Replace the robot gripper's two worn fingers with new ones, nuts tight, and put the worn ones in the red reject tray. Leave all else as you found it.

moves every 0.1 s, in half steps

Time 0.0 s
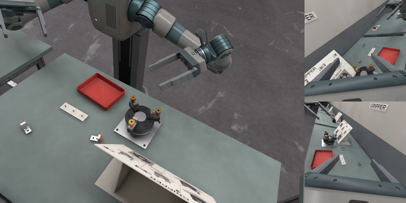C551 R386631430541539418416480449128e318671520 L517627382413537467476526593128e606661457

R499498504 L499498504
B499502500
B497508500
R501498503 B494516500
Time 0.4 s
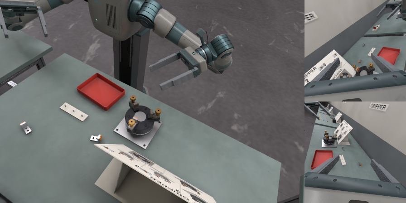C551 R387631430541539418416480449128e320670520 L518627382413538467476526593128e608661456

B492525500
B489533500
B486540499
B484546499
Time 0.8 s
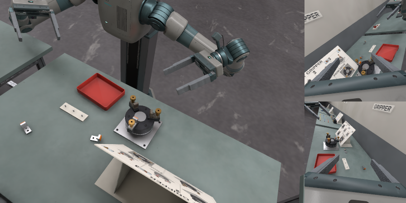C551 R403631426541539418416480449128e333670517 L534627378413537467476526593128e621661453

B482551500
B481556500
B479561500
L502498501 B478564499
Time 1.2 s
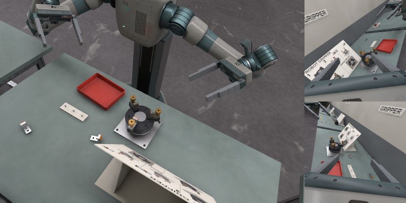C551 R429631421541539418416480449128e358670511 L560627372413537467476526593128e646661448

B477566499
B477567500
B477567500
B478565500
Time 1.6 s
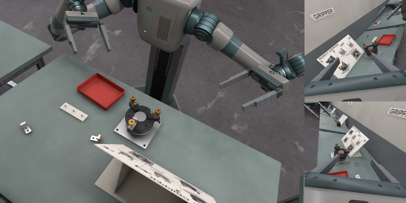C551 R459631414541539418416480449128e388670505 L590627365413537467476526593128e676661441

B478563499
B479560499
B480557500
B482551500
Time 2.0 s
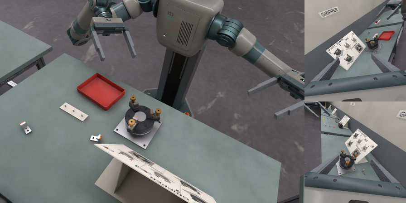C551 R485631408541539418416480449128e415670499 L616627360413537467476526593128e703661434

B484545500
B487539500
B489532500
B492524499
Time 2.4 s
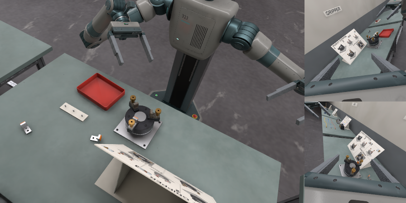C551 R502631405540539417416480449128e433671496 L632627356413537467476526594128e721661430

B495516500
B498508500
hold
hold
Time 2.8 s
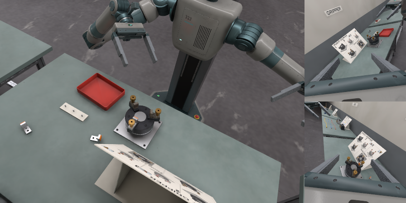C551 R504631404540539417416480449128e437671495 L635627355413537467476526594128e725661429

hold
hold
hold
hold
